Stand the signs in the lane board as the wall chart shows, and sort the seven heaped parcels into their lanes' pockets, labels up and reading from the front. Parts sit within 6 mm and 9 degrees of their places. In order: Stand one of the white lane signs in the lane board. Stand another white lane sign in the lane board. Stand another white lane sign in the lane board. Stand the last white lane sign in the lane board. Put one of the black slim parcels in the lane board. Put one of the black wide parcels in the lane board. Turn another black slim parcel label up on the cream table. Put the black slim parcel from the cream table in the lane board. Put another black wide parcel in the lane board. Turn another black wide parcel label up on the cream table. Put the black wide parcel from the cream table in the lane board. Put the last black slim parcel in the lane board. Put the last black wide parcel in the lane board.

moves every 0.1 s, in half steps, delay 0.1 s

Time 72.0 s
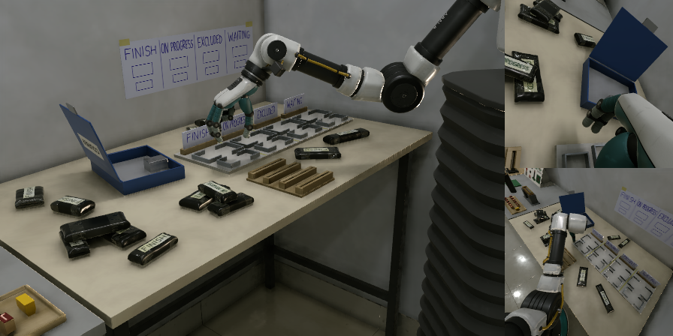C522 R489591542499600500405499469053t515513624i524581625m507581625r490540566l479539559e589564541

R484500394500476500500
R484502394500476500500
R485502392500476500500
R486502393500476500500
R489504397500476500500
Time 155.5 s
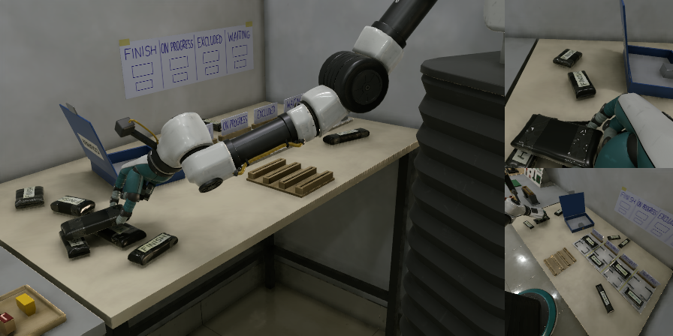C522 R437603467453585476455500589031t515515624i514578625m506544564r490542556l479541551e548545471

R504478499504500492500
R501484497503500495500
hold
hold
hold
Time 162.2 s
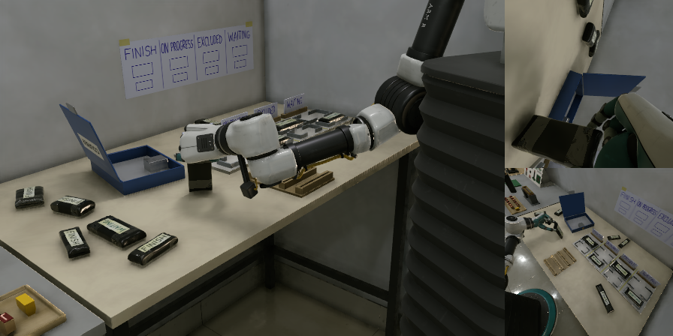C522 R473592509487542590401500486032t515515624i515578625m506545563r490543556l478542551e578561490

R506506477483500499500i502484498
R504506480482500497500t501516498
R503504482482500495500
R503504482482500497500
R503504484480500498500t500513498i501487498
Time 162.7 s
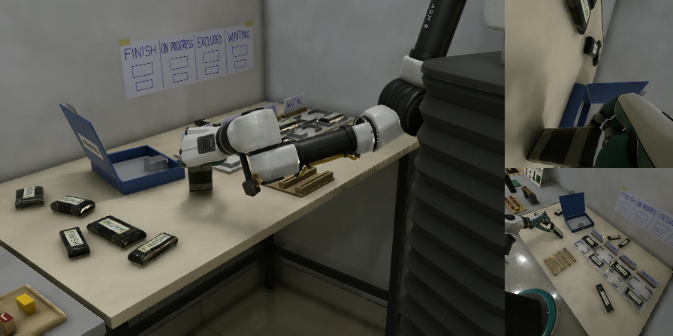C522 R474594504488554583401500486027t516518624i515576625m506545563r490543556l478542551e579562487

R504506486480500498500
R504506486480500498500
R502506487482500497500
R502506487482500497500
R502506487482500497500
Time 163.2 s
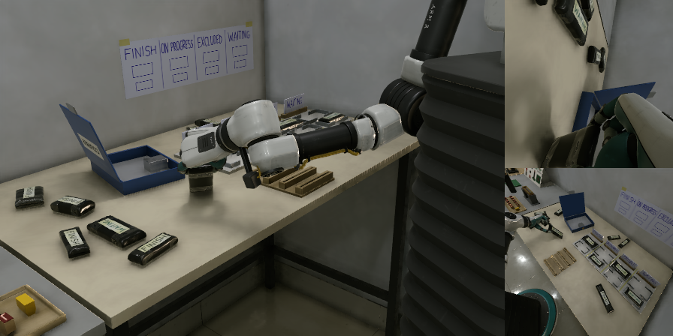C522 R474597500489566574401500486027t515518624i515576625m506545563r490543556l478542551e580562487

R503508489480500498500
R503508489480500498500
R503508491480500498500
R503508491480500498500
R503510491480500498500
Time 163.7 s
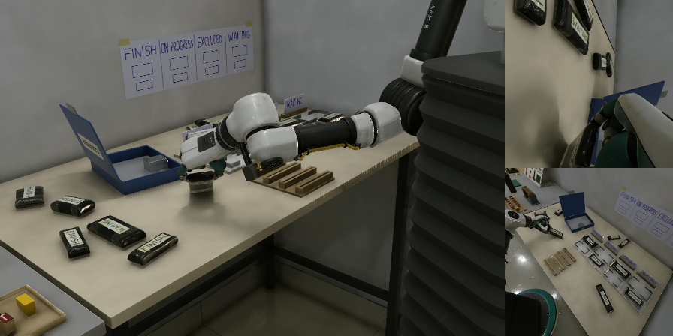C522 R475600498490577563401499486027t515518624i515575625m506545563r490543556l478542551e580562488

R503510491482500497500
R501508491482500497500
R502510493482500497500
R502510493480500498500
R503512495480500498500
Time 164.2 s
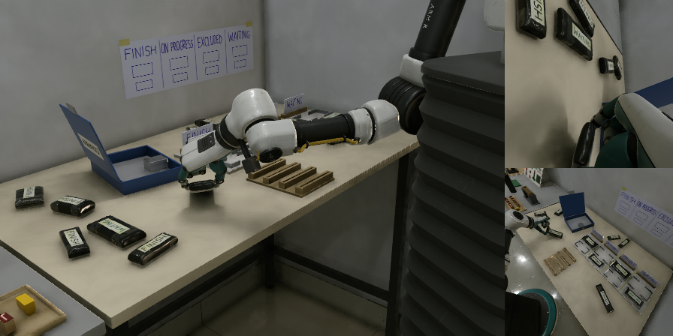C522 R475603496492586550401500486027t515518624i515575625m506545563r490543556l478542551e580562491

R501512496480500498500
R501512496482500497500
R501512496482500497500
R501512496482500497500
R501510497482500497500
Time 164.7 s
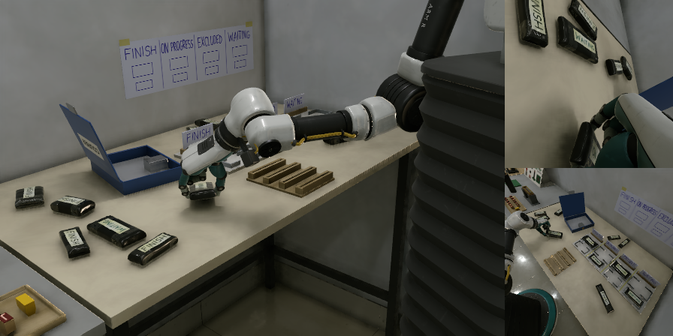C522 R475607494494593537401500486027t515518624i515575625m506545563r490543556l478542551e580561494

R502510499483500499500
R502508499485500498500
R502508499489500499500
R501504497491500499500
R501504497
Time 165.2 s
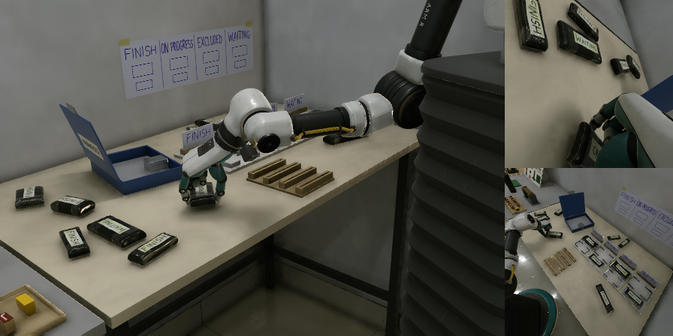C522 R475610494496597526401499486027t515518624i515575625m506545563r490543556l478542551e579561499

R501500497496500499500
hold
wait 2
R500498500
R500500500t501509499i501491499
Rt500503500i500497500
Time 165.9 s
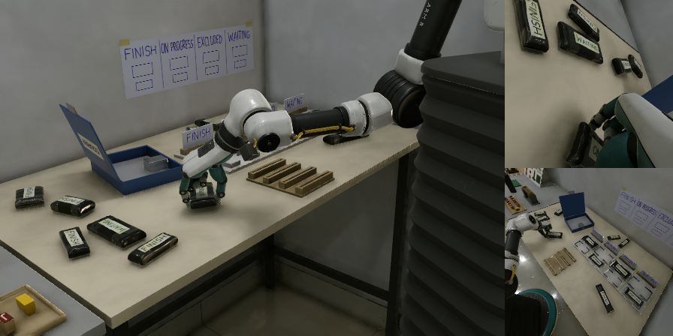C522 R475611494496597523401500486027t515518624i515575625m506545563r490543556l478542551e579561499

Rt500499500i500501500
Rt500497500i500503500
Rt500495500i500505500
Rt500487500i500512500m500499505r500498503l501498503
Rt500490500i500510500m500498507r500499503l500499503
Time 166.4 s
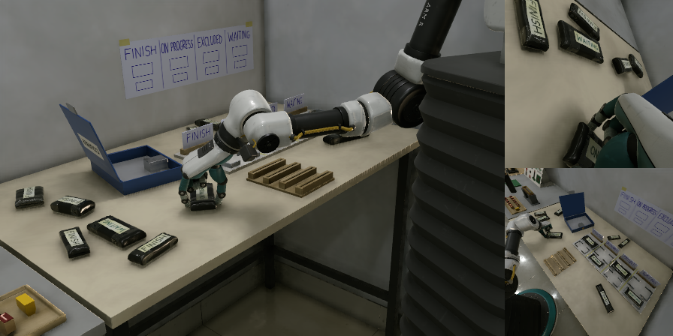C522 R475611494496597523401500486032t515515624i515579626m506545563r490543556l478542551e579560500

Rt500494500i500505500m500499507r500498506l500499504
Rm500500506r500499505l500499502
Rr500500504l501498504
Rr500500502
Rm500500501r500500502l501499503
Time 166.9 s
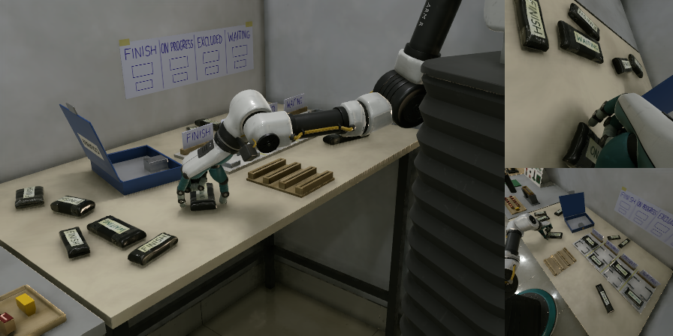C522 R475611494496597523401500486046t515505624i515588626m506543573r490541563l478540556e579560500

hold
Rm500500501r500500502
R501498502498500501500
R500496506496500499500l500501501
R498494515491500499500
R499494523485500498500
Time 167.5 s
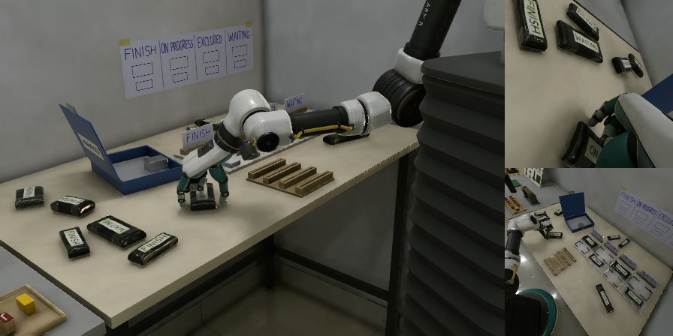C522 R475611494496598521401499486046t515505624i515588626m506543574r490541566l479539559e579560500

R499494530480500498500
R497496532478500496500
R497496530480500498500
R498500528482500497500
R498500521487500498500
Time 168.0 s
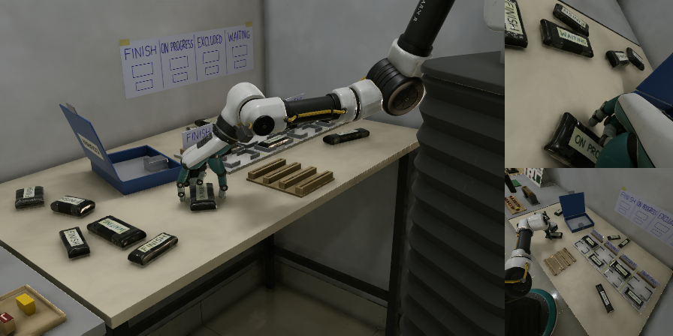C522 R474611501499600506401499486046t515505624i515588626m506543574r490541566l479539560e578557512

R498498515489500499500
R499496509494500500500
hold
hold
R501498497
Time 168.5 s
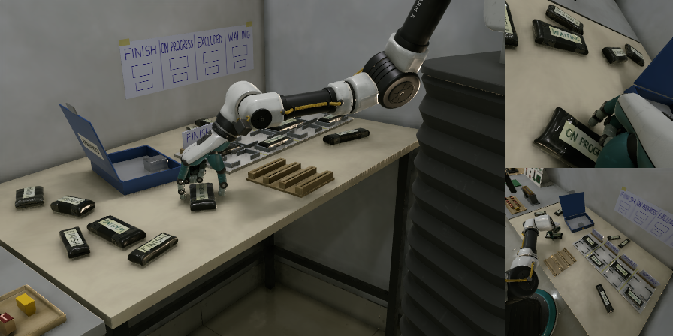C522 R474611504500600499401500486046t515505624i515588626m506543574r490541566l479539560e577555518

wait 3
Rt500505500i500496500
hold
hold
Rt500504500i500496500
Rt500504500i500496500
Rt500504500i500496500
Rt500503500i500495500
Rt500503500i500495500
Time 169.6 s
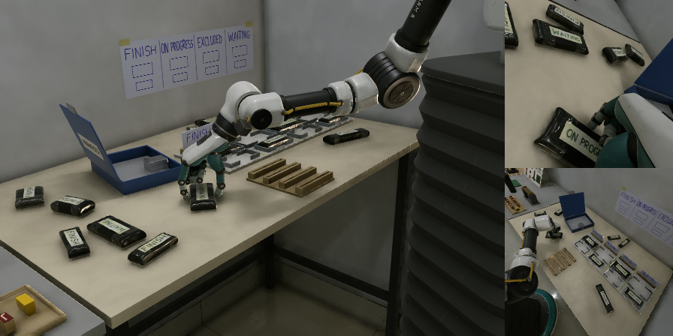C522 R474611504500600499401500486034t515513624i515580626m506543574r490541566l479539560e577555518

Rt501500500i500499500
Rt501509499i501492499m500500498r500500498l500500499
Rt501517498i502484497m500500497r500500497l500500497
Rt501522496i502479495m500500497
Ri502480496m500500497r500500497l501500497
Rt501524496i502478496m500500497r500500497
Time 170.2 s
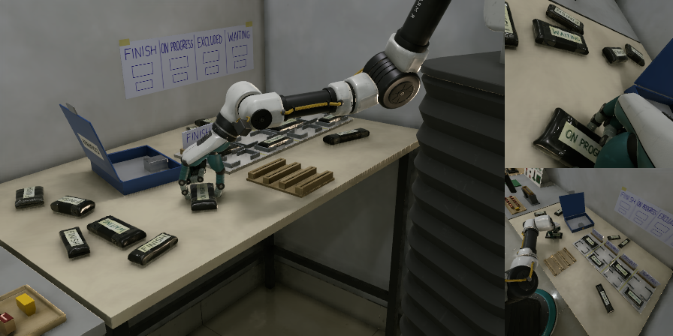C522 R474611504500600499401500486031t515514624i515577625m506543571r490541564l479539557e577555518

Rt501523496m500500497l501501498
Rm500500497r500500497l500500498
hold
R502494499m500500497r500501497l500500498
R502486499
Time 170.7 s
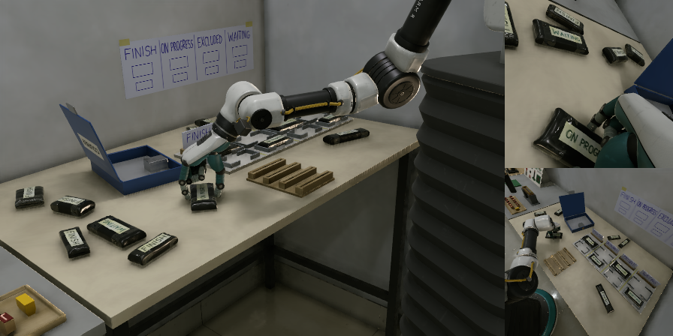C522 R474611504500600499401500486031t515515624i515577625m506544567r490540559l479540554e577555518

R502474499m500500497r500501498l500501498
R502458499
R501448504500502500500
R504452528500510500500m500502499r500501499l500501499
R509464556500516500500
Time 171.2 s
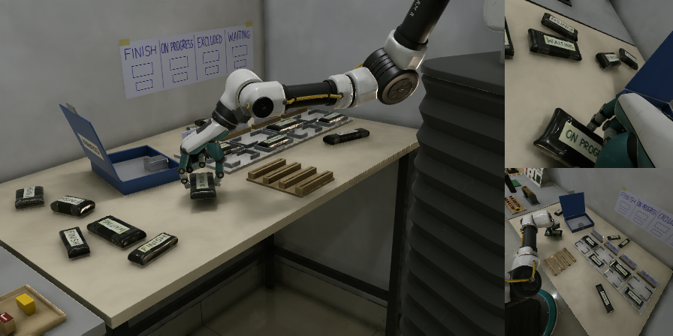C522 R474604505499600500401499487031t515515624i515577625m506544563r490542557l478541552e577553521

R513478584500522500500
R515486596500524500500
R519492601499526498500
R519494603500528500500
R521494600500528500500
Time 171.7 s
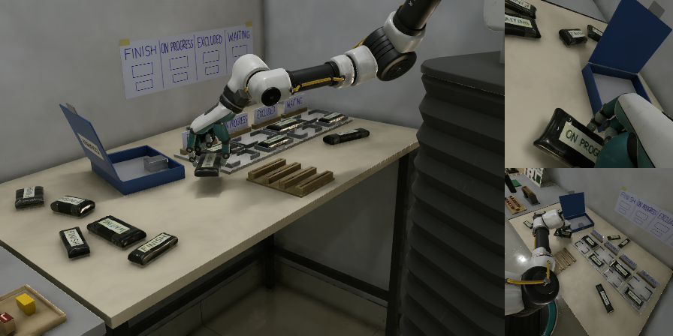C522 R477600526500600499400500506032t515515624i515577625m506545563r490542556l478542551e580544537

R523494600500528500500
R523496600502528499500
R523496600502528499500
R524498599502528499500
R524498599500528500500
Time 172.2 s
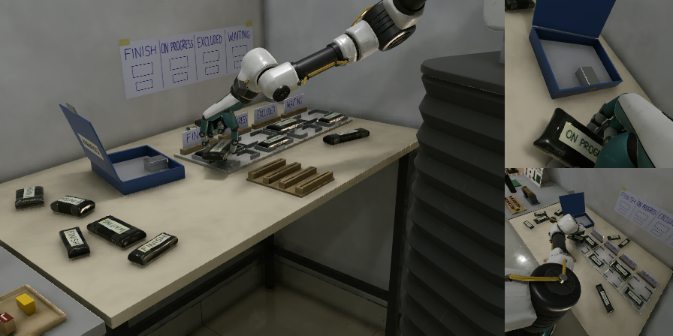C522 R482600550500600499404500529032t515515624i515577625m506545563r490542556l478542551e583529552

R526498599501528502500
R528498598501528502500
R530500597502528499500
R532502597502528499500
R532500591502528499500
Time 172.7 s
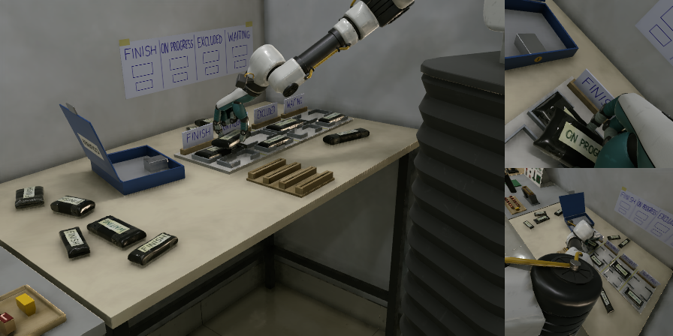C522 R488601574499600500413499550032t515515624i515577625m506545563r490542556l478542551e583517560

R532500584500524500500
R535500571500520500500
R538500562502514499500
R540500548502510499500
R538498541500508500500
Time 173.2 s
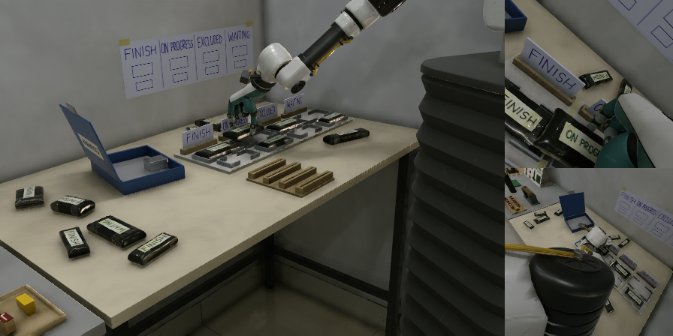C522 R496602592499600500423499564032t515515624i515577625m506545563r490542556l478542551e583511563

R532500530500506500500
R526500523500504500500
R517502516
R510504505
R506504498
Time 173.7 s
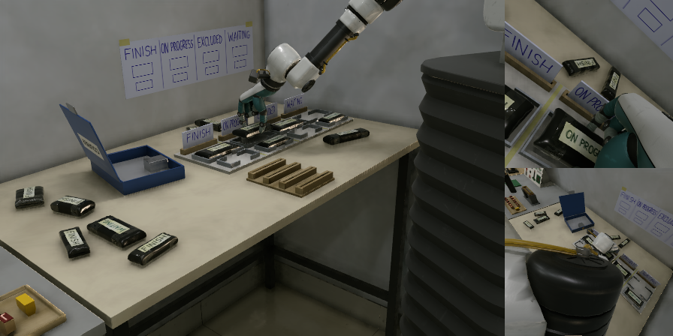C522 R502603599499600500425499566032t515515624i515577625m506545563r490542556l478542551e585508564

hold
hold
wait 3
R502492493
hold
hold
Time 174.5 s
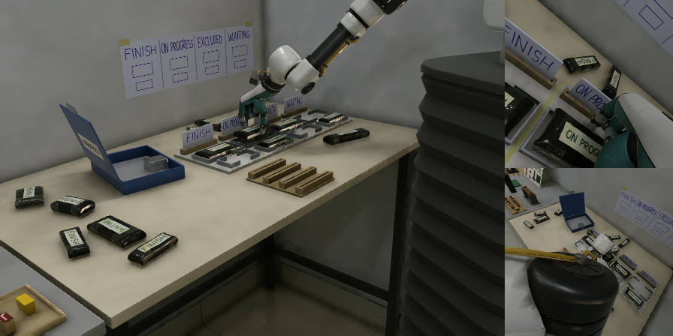C522 R502604599499600500425500566032t515515624i515577625m506545563r490542556l478542551e585509563

hold
hold
R501498497
R501502497502502499500
R503506495
R503506495
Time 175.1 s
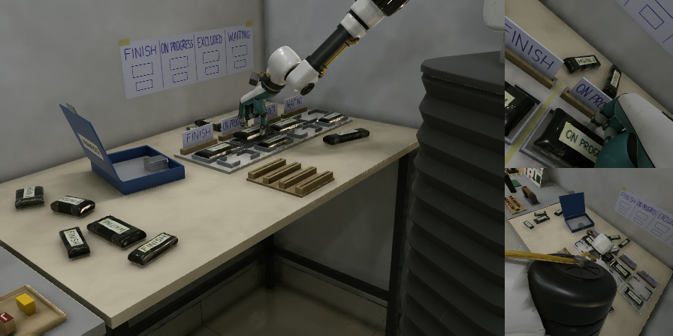C522 R502605599499600500426499567032t515515624i515577625m506545563r490542556l478542551e586511563

R503506495500500500500
R501506496
R503508495
R501506496
R501506496
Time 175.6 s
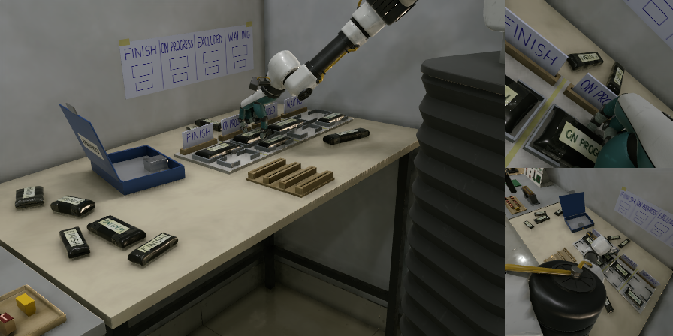C522 R503608599499600500426499567032t515515624i515577625m506545563r490542556l478542551e586515561

R501506496
hold
hold
R501496497
hold
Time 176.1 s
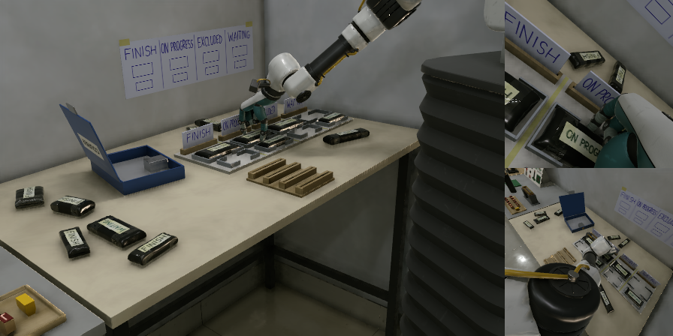C522 R502609599499600500426499567032t515515624i515577625m506545563r490542556l478542551e587518560

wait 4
Rt501512499i501489499
Rt499500500i500499500
Rt500498500i500502500
Rt500496500i500504500
Rt500494500i500507500m500499503r500499502l500499501
Rm500499506r500499504l501497503
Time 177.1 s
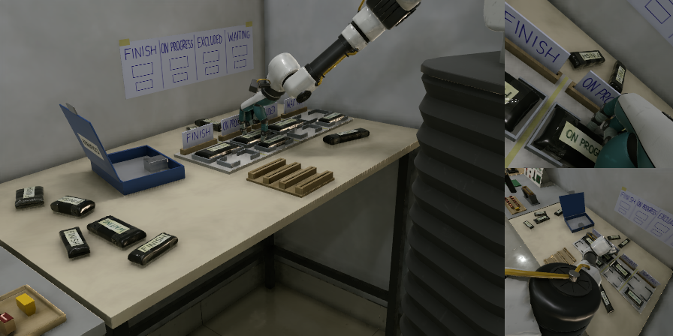C522 R502609599499600500426499567037t514511624i515581626m506545563r490542557l478542551e587518560

Rt500498500i500503500m500500506r500499503l501498505
Rm500500506r500499506l500499503
Ri500499500m500499505l500500502
Rt500501500m500499504r500500504l500500502
Rr500500502
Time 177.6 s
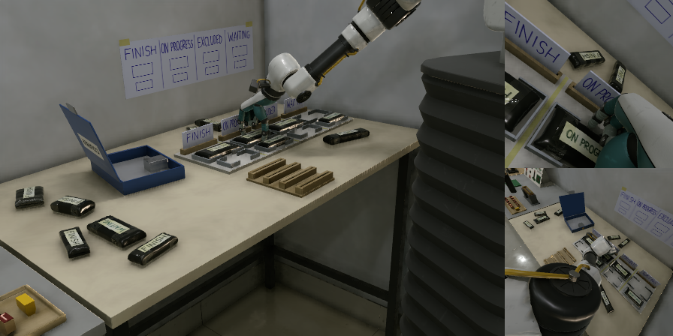C522 R502609599499600500426499567042t514508624i515585626m506544572r490540564l478539556e587518560

Rr500500502l500500502
Rm500500501
R501492497l501500502
R501482497
R501472496
R496460487500498500500
R487458473500496500500
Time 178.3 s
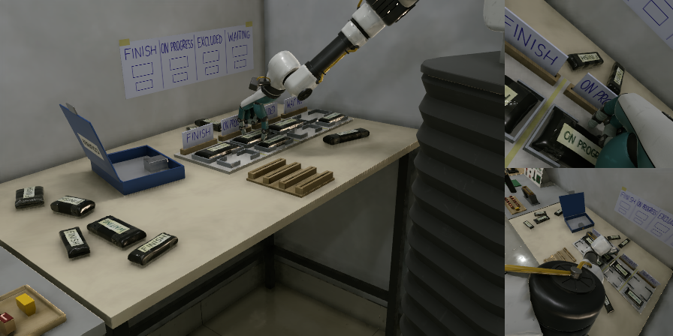C522 R502607599499600500426499567041t514508624i515585626m506544574r490540566l479539559e586515561

R474464449500492500500
R464472430500488500500
R456478413500484500500
R457482402500482500500t500504500i500496500
R462486397499478498500t501505500m500500499r500500499
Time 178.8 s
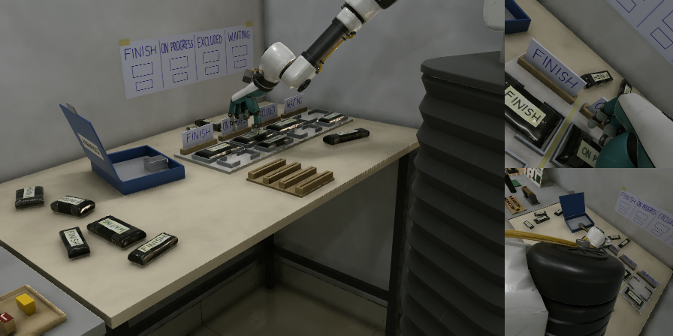C522 R496601587499600500421499561041t514508624i515585626m506544574r490540566l479539559e583507564

R467488395499476498500t500503500m499500500r500500499
R469492394500476500500t501507499i501493499m500500499
R471494394500476500500t500499500i500499500m500500501
R471494392500474500500t500499500i500502500r500500501
R471492392500474500500
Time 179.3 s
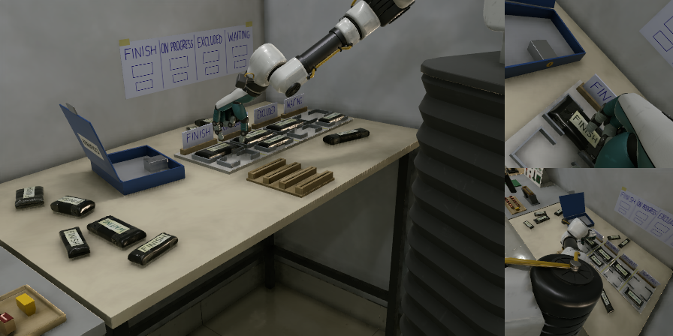C522 R487599563499600500411499546030t515515624i515577625m506544574r490540566l479539559e584518559

R469494392500474500500
R469496394500476500500
R469496392500474500500
R471496394500474500500
R471496394500474500500
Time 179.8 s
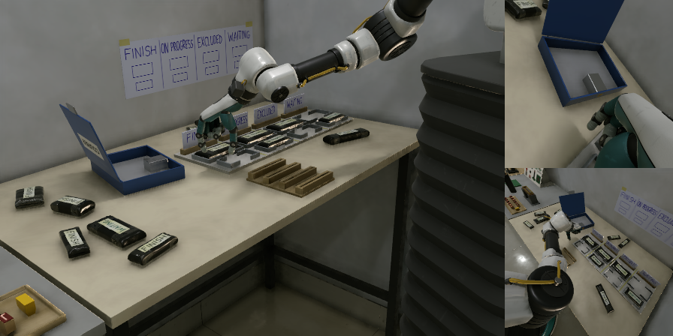C522 R480598538500600500403500526034t515513624i515581625m506544575r490540566l479539559e582536546

R473496393500476500500
R471496394500476500500
R471496394498476501500
R469496394500474500500
R469496394500474500500
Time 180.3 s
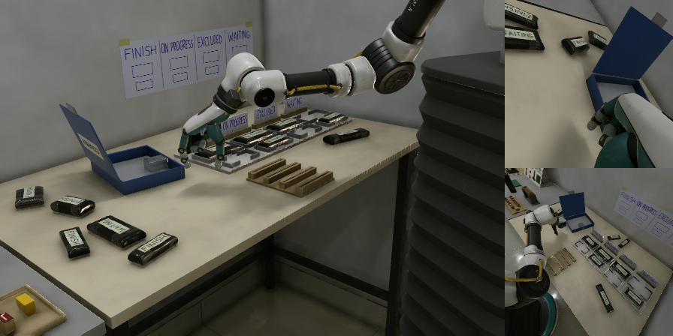C522 R473598513500600500400500506034t515513624i515581625m506544575r490540566l479539559e577550527

R469496394500474500500
R471498394500476500500
R471498394500476500500
R471498392500474500500
R471498394498474501500
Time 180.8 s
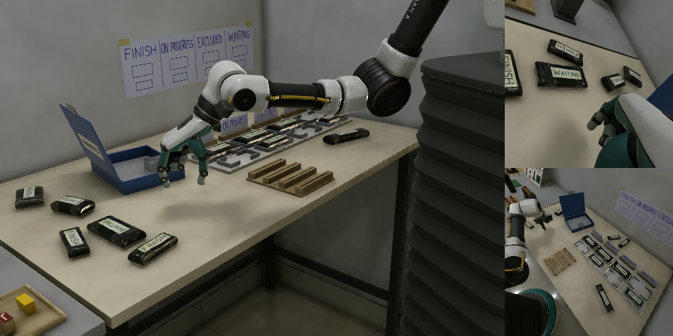C522 R466598488500600500401500485034t515513624i515581625m506544575r490540566l479539559e568556504

R471498394498474501500
R471498394501476502500
R471498394501476502500
R473498393500476500500
R474498397500476500500
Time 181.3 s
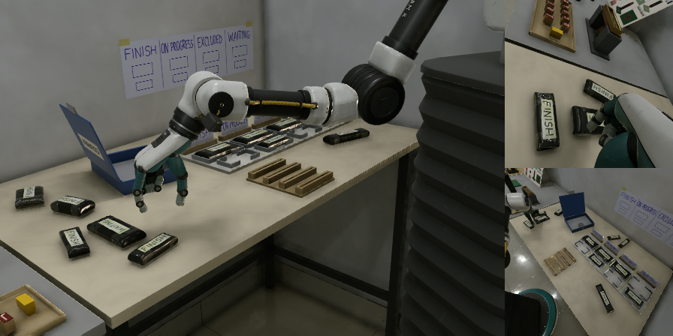C522 R458599462500600500407500464034t515513624i515581625m506544575r490540566l479539559e559554484

R478498408498478501500
R483498424498482501500
R486496442498486501500
R491496457501490502500
R496496474501494502500
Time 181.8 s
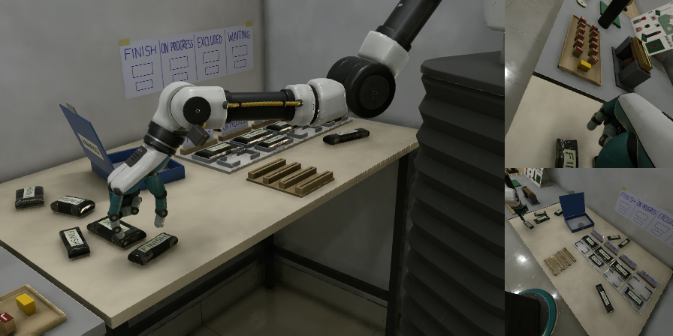C522 R453599442501600499414500449034t515513624i515581625m506544575r490540566l479539559e551547470

hold
hold
hold
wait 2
R502498499
R503500503
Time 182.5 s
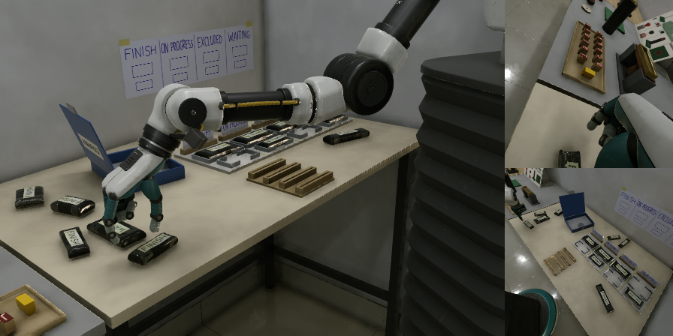C522 R452599439500600499415500447034t515513624i515581625m506544575r490540566l479539559e549545468

hold
hold
hold
R502496499
B505497498
B514491496
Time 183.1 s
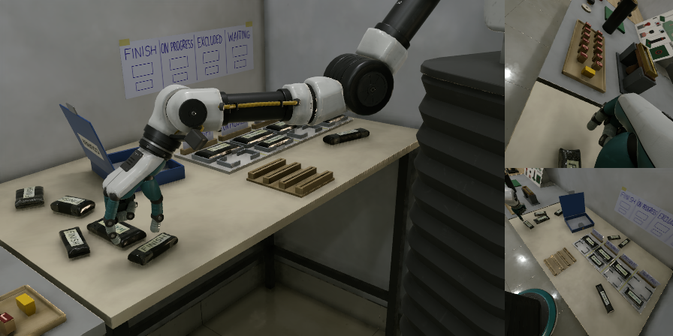C522 R452599439500600499415500447034t515513624i515581625m506544575r490540566l479539559e550546469

B524484493
B532478490
B538474488
B540473488
B538474488
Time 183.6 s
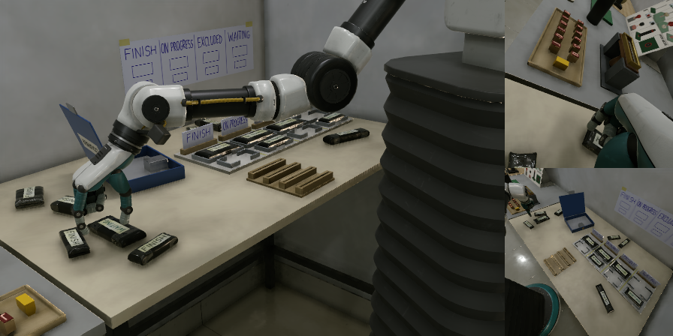C522 R434599449500600499413500450034t515513624i515581625m506544575r490540566l479539559e535545474

B533478489
B526483492
B516490495
hold
hold
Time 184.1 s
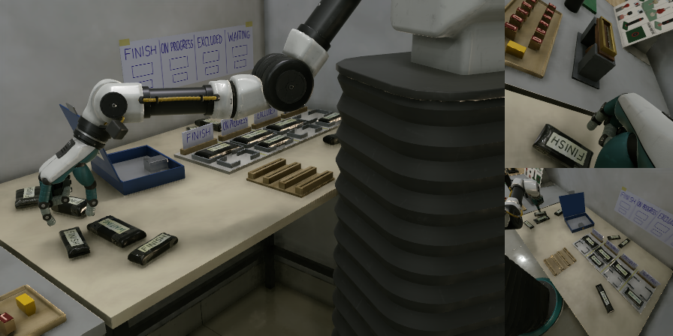C522 R418600458500600499412500452034t515513624i515581625m506544575r490540566l479539559e519546481

hold
hold
hold
hold
hold
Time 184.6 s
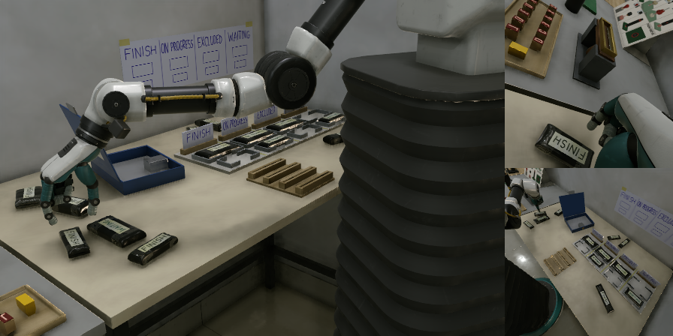C522 R419599458500600499412500452034t515513624i515581625m506544575r490540566l479539559e518545481

hold
hold
hold
hold
R501508496
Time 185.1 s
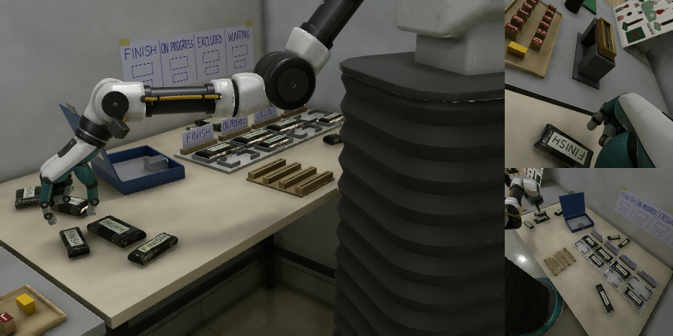C522 R419599458500600500412500452034t515513624i515581625m506544575r490540566l479539559e518546481

R500520494
R501534491
R502540493
R503538495
R501532497
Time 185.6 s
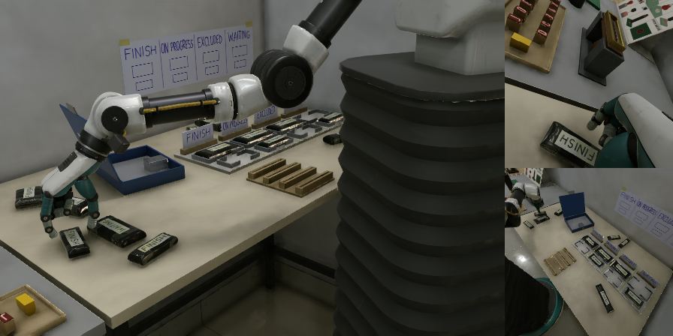C522 R419607457500600500412500452034t515513624i515581625m506544575r490540566l479539559e517544480

R501522497
R502516499
hold
hold
hold
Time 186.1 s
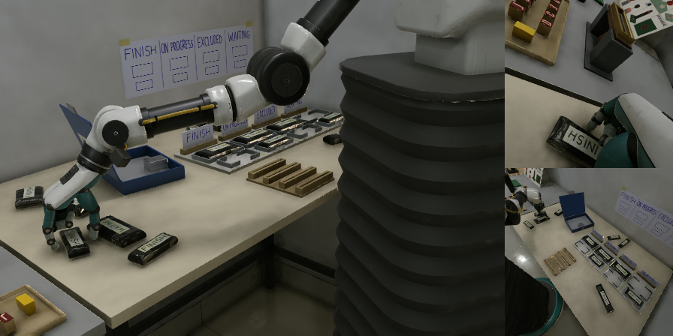C522 R418611457500600499412500452034t515513624i515581625m506544575r490540566l479539559e515543480

Rt500505500i500495500
hold
Rt500505500i500495500
Rt500504500i500495500
Rt500504500i500495500
Rt500504500i500495500
